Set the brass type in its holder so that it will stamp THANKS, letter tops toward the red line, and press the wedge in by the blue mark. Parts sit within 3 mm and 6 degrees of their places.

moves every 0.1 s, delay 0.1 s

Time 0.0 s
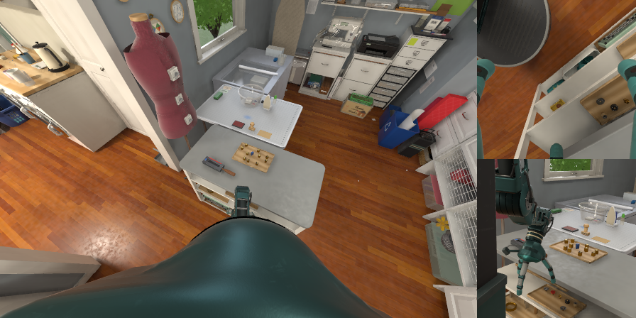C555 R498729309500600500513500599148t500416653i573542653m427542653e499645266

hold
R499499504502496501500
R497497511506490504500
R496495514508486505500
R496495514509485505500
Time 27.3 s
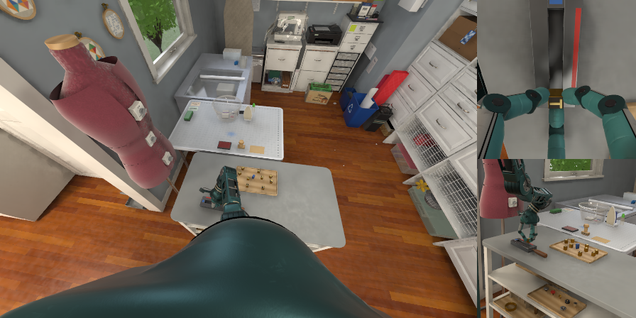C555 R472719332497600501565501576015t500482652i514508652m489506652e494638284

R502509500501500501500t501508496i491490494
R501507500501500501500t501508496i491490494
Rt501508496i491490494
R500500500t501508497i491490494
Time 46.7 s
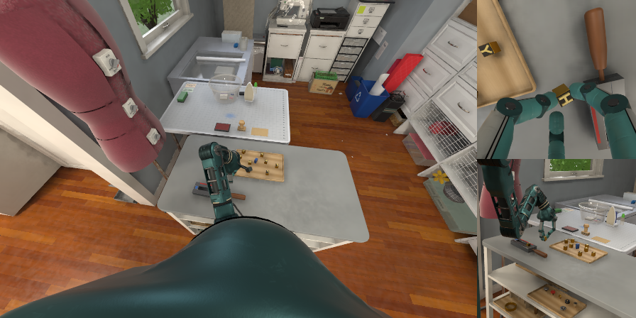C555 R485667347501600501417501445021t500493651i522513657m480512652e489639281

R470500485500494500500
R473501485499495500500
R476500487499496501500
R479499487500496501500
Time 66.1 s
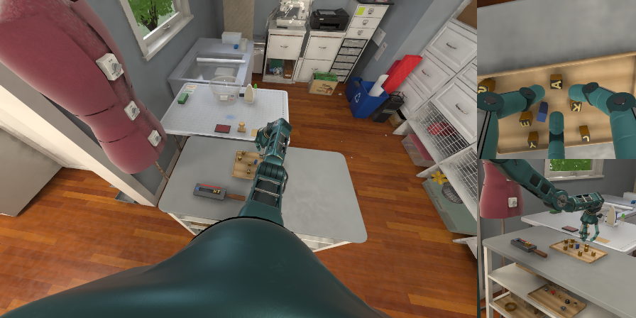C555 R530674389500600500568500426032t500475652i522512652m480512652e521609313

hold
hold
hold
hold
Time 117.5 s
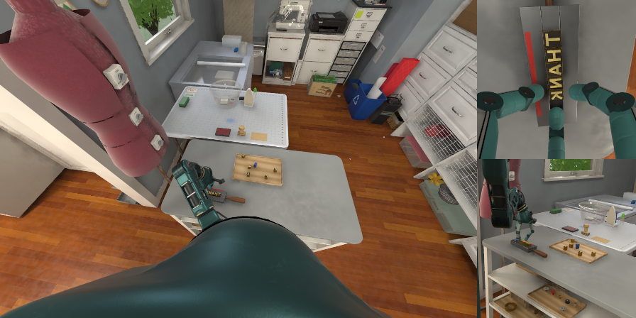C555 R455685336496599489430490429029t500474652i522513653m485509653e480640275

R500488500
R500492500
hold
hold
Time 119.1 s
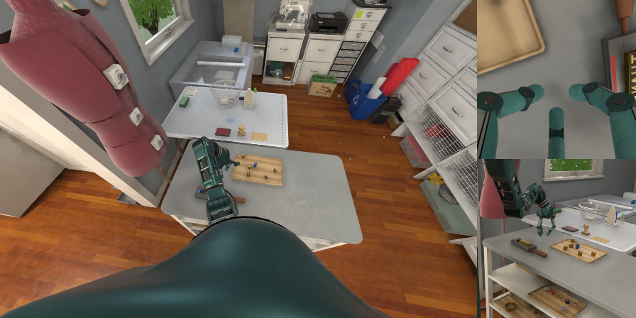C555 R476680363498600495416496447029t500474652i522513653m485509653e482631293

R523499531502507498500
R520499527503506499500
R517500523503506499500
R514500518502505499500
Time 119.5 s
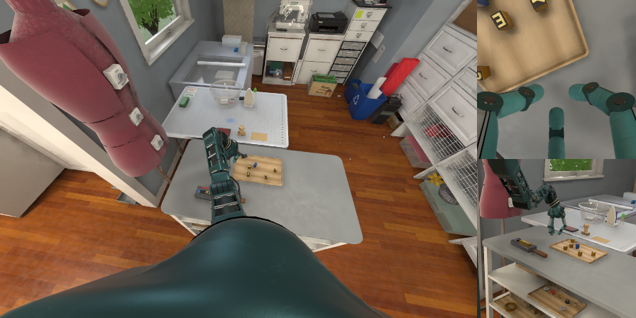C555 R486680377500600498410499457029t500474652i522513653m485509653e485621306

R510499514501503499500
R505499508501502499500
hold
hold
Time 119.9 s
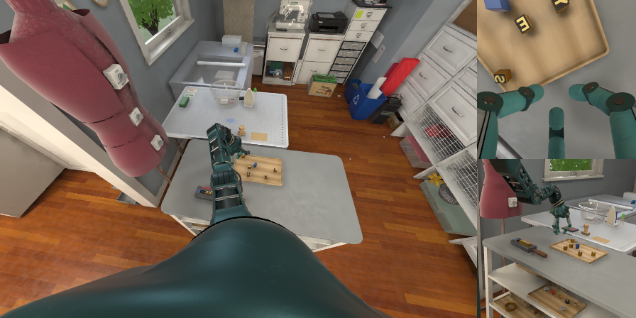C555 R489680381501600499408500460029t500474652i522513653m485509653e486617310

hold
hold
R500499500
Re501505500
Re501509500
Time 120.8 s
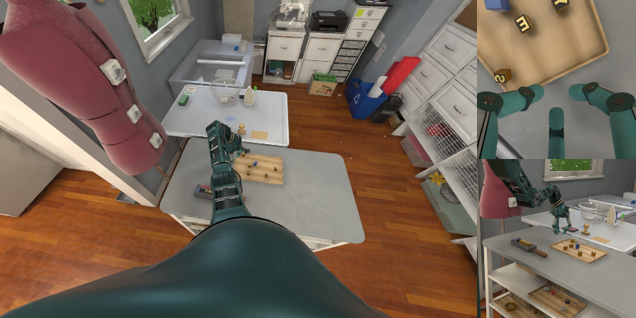C555 R489675381501600500408501460029t500474652i522513653m485509653e486618310

Re500517502
Re500517502
Re500517503
Re500516503
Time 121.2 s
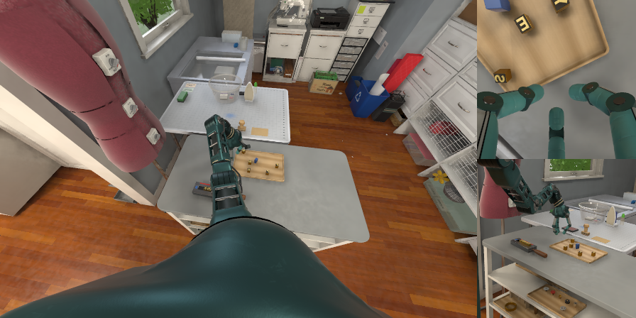C555 R489667381501600500409501460029t500474652i522513653m485509653e486617310

Re500515504
Re500515504
Re500515504
Re500515504
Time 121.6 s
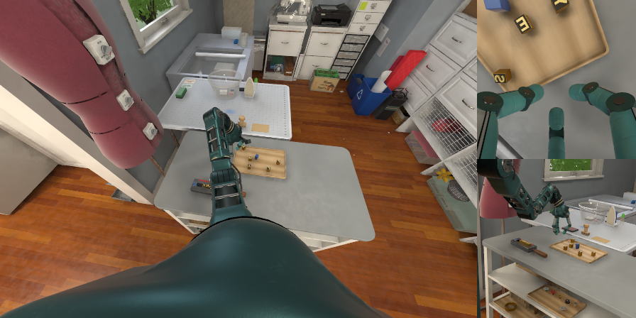C555 R489658381501600500409501460029t500474652i522513653m485509653e485616311

Re500512504
Re500509504
R500500500e500507503
hold
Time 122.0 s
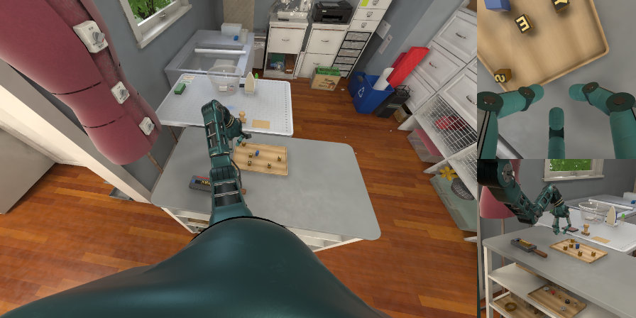C555 R489650381501600500409501460029t500474652i522513653m485509653e485614313

R500501500e500503501
hold
hold
hold
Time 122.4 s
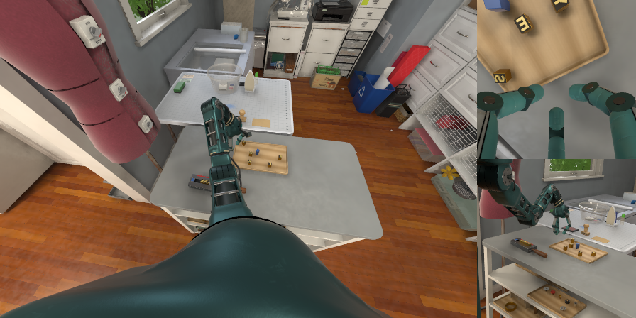C555 R489649381501600499409501460029t500474652i522513653m485509653e485613313

hold
R504502505
R509503510
R512503515500500501500
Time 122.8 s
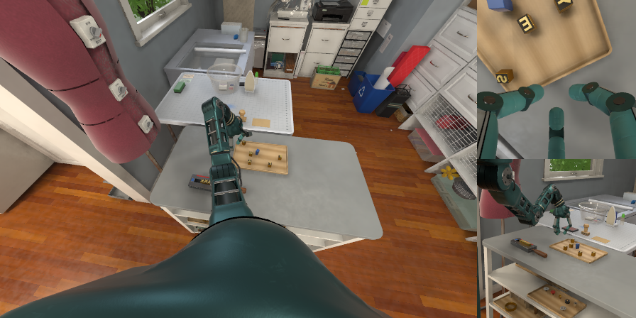C555 R491649383501600499409501460029t500474652i522513653m485509653e486611315

R514503518
R516504519
R517505519
R516505517501499500500
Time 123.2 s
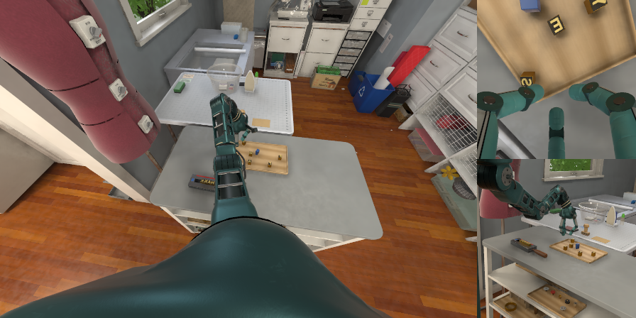C555 R496651390500600499409500460029t500474652i522513653m485509653e488606319

R514504515
R510503511
R506501508
R503501504
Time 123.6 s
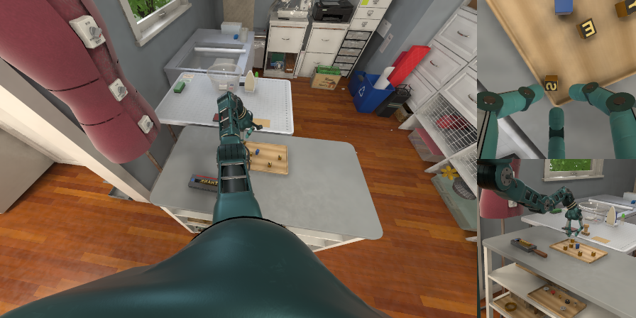C555 R502652397500600499409500459029t500474652i522513653m485509653e492597324

hold
hold
R500500500
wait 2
R500503501
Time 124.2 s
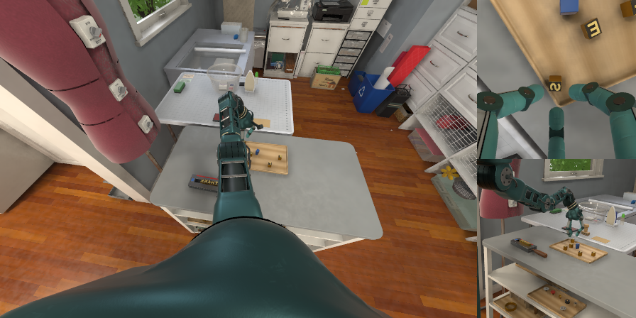C555 R502653397500600500409500459029t500474652i522513653m485509653e492597324

R500506502500501501500
R500508503
R500508502
R500508501
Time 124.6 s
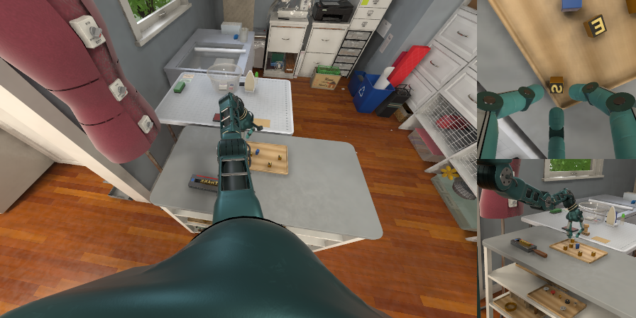C555 R502656398499600500408499460029t500474652i522513653m485509653e492594325

R500508500
R500507501
R501505501
R501504501
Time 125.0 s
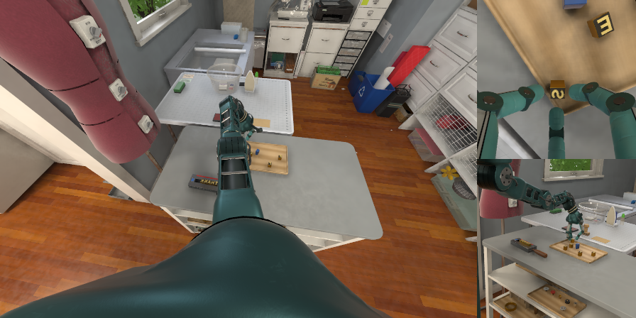C555 R502659398499600500409499460029t500474652i522513653m485509653e492593326

R500503500
hold
hold
hold
R499501500
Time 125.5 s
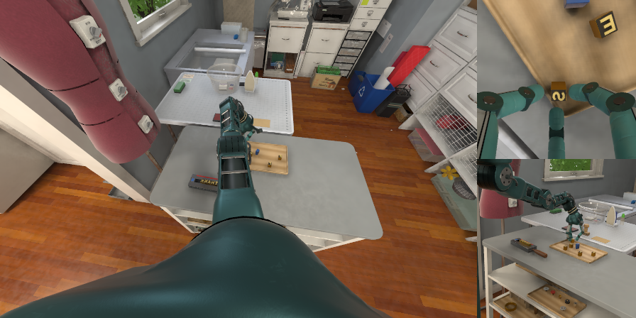C555 R502660398499600500408499460029t500474652i522513653m485509653e492592326

R499502500
hold
R499501499
hold
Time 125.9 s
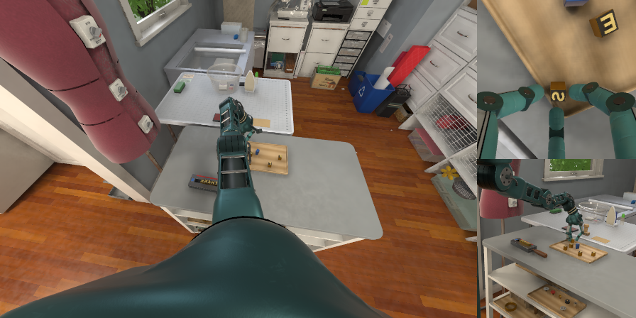C555 R502660398499600500408499460029t500474652i522513653m485509653e492592326

hold
R500501500t500501500
hold
Rm499501500
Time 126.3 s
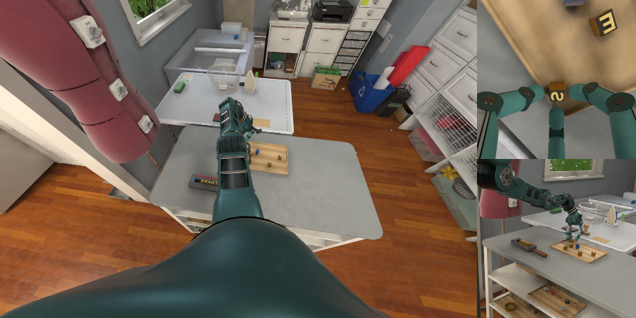C555 R502660398499600500409499460029t500475652i522513653m485509652e492592326

Rt500501500
Ri497498501
Rt500503502
hold
Rt500503501i497498501
Ri496498500
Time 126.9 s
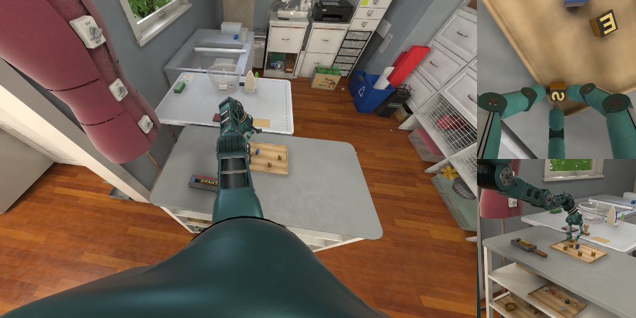C554 R502660398499600500408500460026t500477654i519511654m484509653e492592326

Ri496498500
Ri495497499
Ri494497498
hold
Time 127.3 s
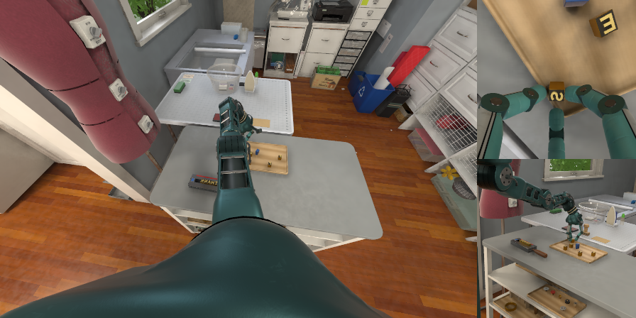C555 R502660398500600500408500460024t500477654i516510655m484509653e492592326

hold
Ri497498499
Ri498498499
Ri498498499
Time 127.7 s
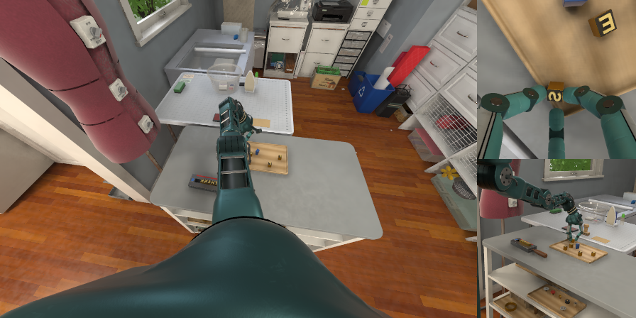C554 R502660398500600500408500460022t500478654i514508654m484509653e492592326

Rt500501500i498498499
Rt499500500i498498499
Ri499498499
Ri499498499
Ri499498500
R500502500i499498500
R500501500i499498500
Ri499498499
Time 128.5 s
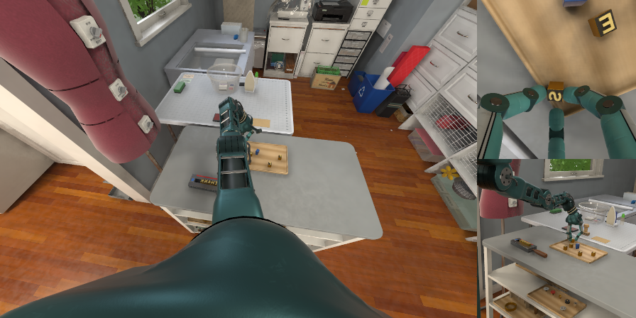C555 R502660398499600500408499460022t500478654i515509654m484509653e492592326

R500500500i499497499
Ri499498499
Ri500498500
Rt499501501i500498500
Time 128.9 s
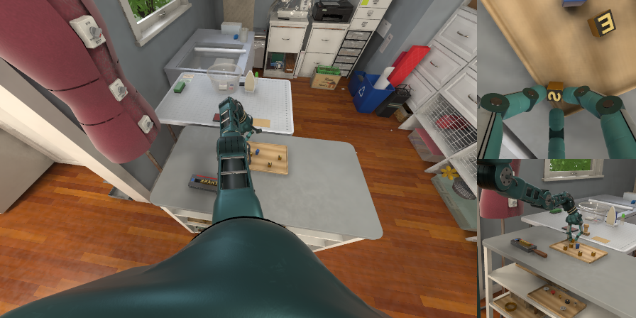C555 R502660398499600500409499460022t500478654i514508654m484509653e492593326

Rt499501501i500498500
Rt499501501i500497499
Rt499500500i500497499
Rt499500500i500497499
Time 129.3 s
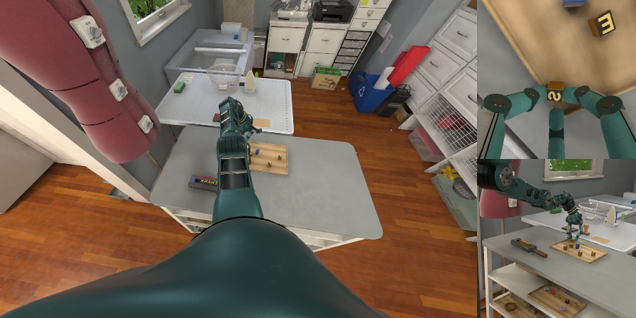C555 R502659398499600500408499460022t500478655i514508654m484509653e492593326

Rt499500500i501497500
Rt500502500i495497499
hold
hold
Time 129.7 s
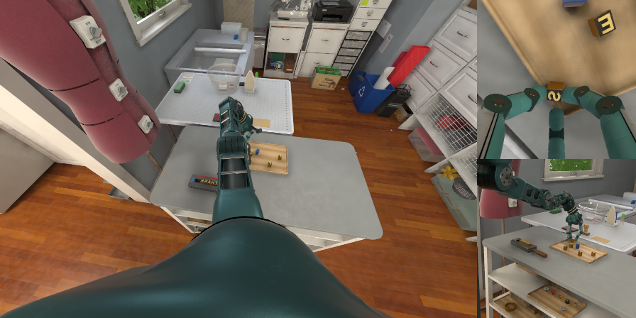C555 R502659398499600500408499460021t500478655i514508654m484509653e492593326

Ri497498499
hold
Ri497498498
Ri497498498
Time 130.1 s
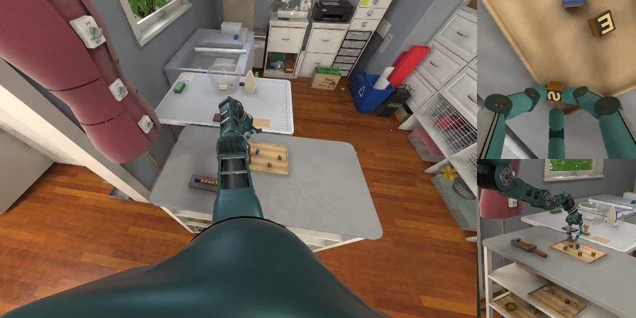C555 R502659398499600500408499460021t500479655i513508654m484509653e492593326

Ri497498498
Ri497498499
Ri497498499
Ri497498499
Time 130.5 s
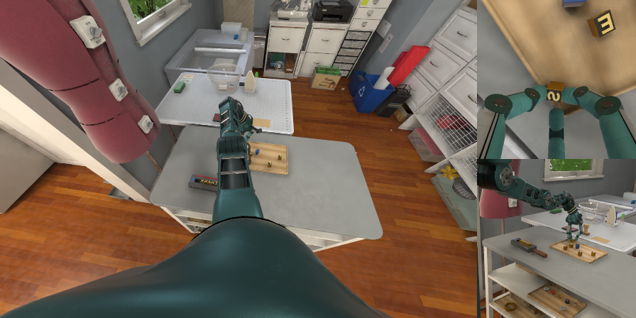C555 R502659398499600500408499460021t500479655i513508654m484509653e492593326

Ri497497499
hold
hold
Ri497497498
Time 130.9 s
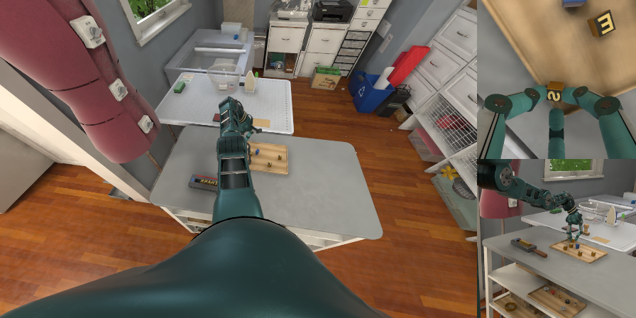C555 R502659398499600500408499460021t500479655i513508654m484509653e492593326

R500500500i497497498
R500499500t500501500
R500498501i498497499
R500496500i498497499
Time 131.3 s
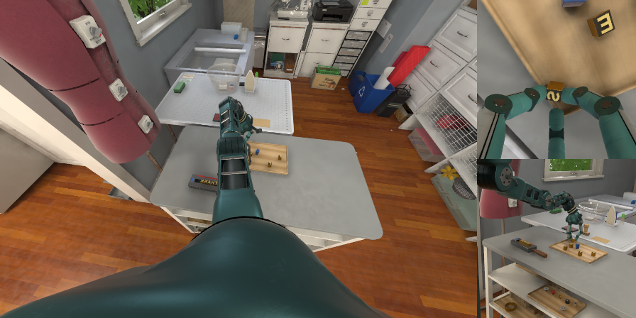C555 R502659398499600500409499460020t500478656i513507654m484509653e492593326

R500495500t500502499i498497499
R500496500i498498499
R500496500i499498499
Ri499497499
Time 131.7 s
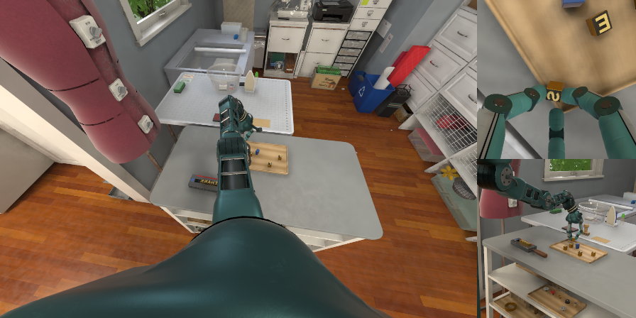C555 R502657398499600500408499460020t500478655i513507654m484509653e492594326

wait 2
R500499500
R500494500e500496500
R500486500e500488500
R500480500e500482500
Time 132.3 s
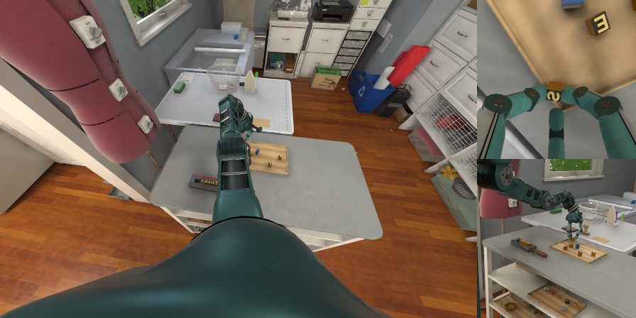C555 R502657398499600500408499460020t500478655i513507654m484509653e492594325

R500475500e500481499
R500477500e500481499
R500480500e500481500
R501482500e500482500
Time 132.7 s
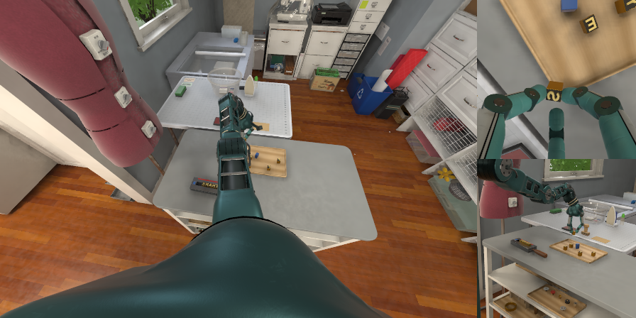C555 R502655398499600500408499460020t500478655i513507654m484509653e492594325

R501482500e500483500
R500483499e500483499
R500484499e500481500
R500490500e500481500
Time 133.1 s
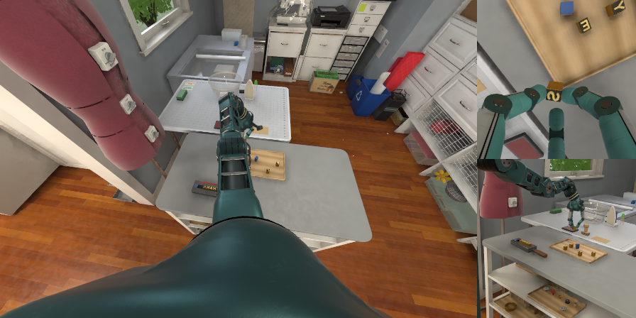C555 R502655398499600500408499460020t500478655i513507654m484509653e492593325

hold
hold
hold
hold
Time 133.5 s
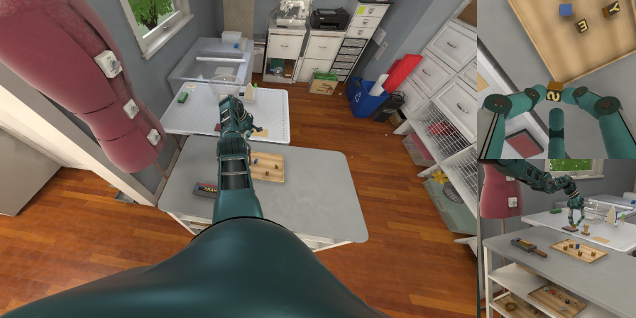C555 R502657398499600500409499460020t500478655i513507654m484509653e492594326

hold
R496499496500499500500
R492500492501498500500
R489502488501497500500
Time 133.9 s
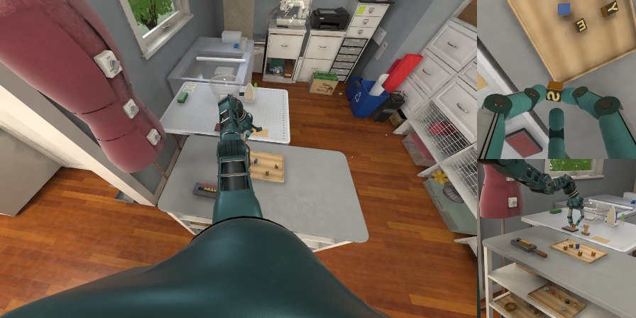C555 R501657397499600500409499459020t500478655i513507654m484509653e492596325

R488502485501496500500
R486502483501496499500
R484503480501496499500
R481503477501495500500
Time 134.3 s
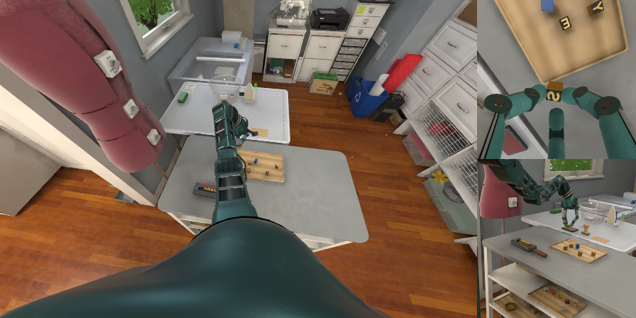C555 R495658390500600502411501454020t500478655i513507654m484509653e489609317

R478504475501493500500
R476504472501493499500
R475504469501493499500
R473505468501492500500
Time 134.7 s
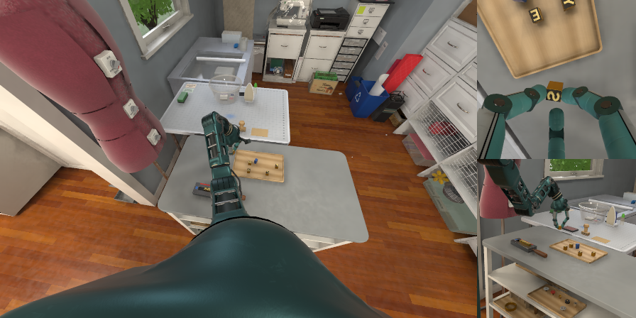C555 R485659379500600505416503445020t500478655i513507654m484509653e485621307

R471506467501492500500
R471506466502492499500
R471506466502492499500
R472506466501492500500
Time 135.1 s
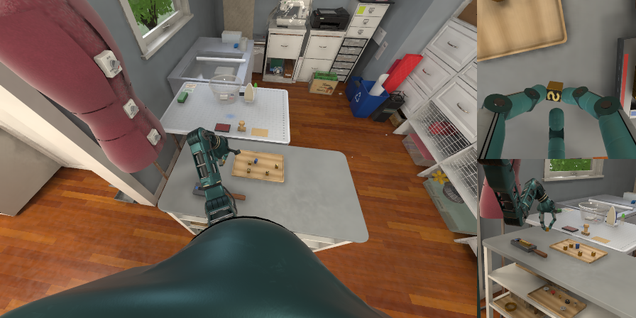C555 R473662364501600508424506435020t500478655i513507654m484509653e481631293

R474506467501492500500
R475506469501492499500
R476505471501493499500
R477504473501494500500
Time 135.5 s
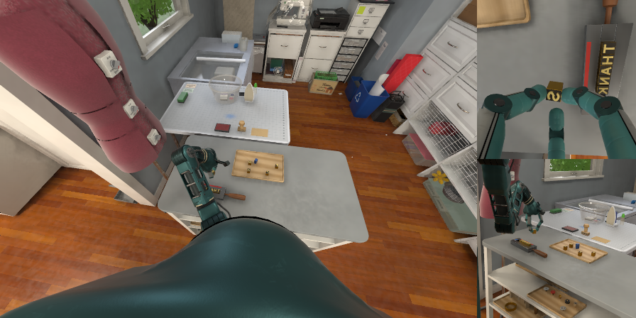C555 R461665350501599510432508427020t500478655i513507654m484509653e479637281

R480503476501495500500
R483503480501495500500
R485503483501496500500
R488504486500497500500
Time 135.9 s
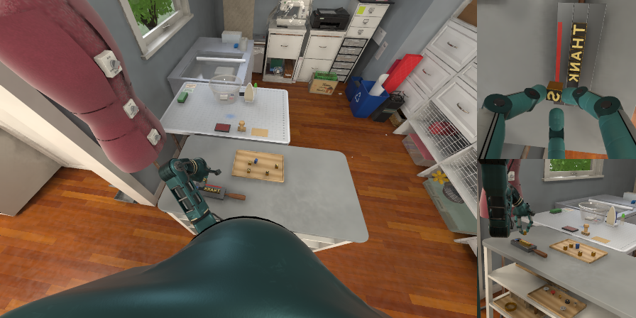C555 R453666340500599513438510422020t500478655i513507654m484509653e479640273

R491506489500497500500
R495507494
R498507498
hold
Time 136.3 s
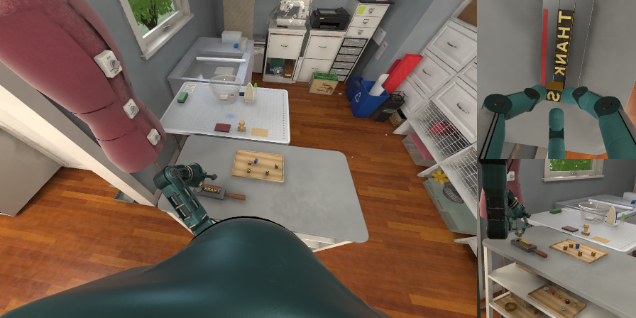C555 R450669336500599513441511420020t500478655i513507654m484509653e479641269

hold
R500500500
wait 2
R500502500
R500504500
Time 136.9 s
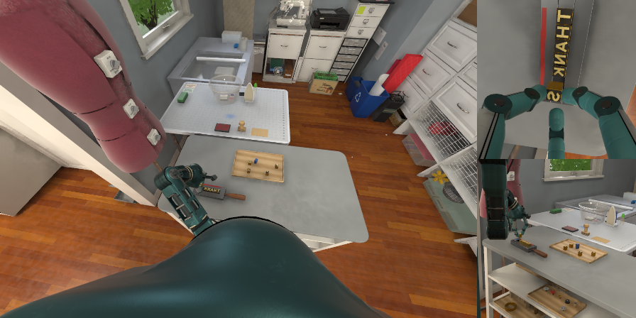C555 R449670336500599513441510420020t500478655i513507654m484509653e479641269

R499505500
R499505500
R500504500
R500504500
